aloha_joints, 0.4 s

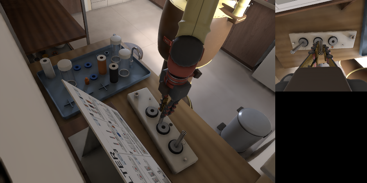R joints -35 32 33 80 -1 36 43, 533 358 162, 0 -1 -100, -12 -99 1, 14. Torso joints 379. Base. Camera 873 583 720, -42 -48 -77, -81 58 8
[-0.619, 0.562, 0.571, 1.391, -0.009, 0.621, 0.747, 0.10, 0.379, 0.000, 0.000, 0.000]

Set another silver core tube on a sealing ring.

[-0.648, 0.579, 0.571, 1.377, 0.001, 0.614, 0.769, 0.06, 0.379, 0.000, 0.000, 0.000]
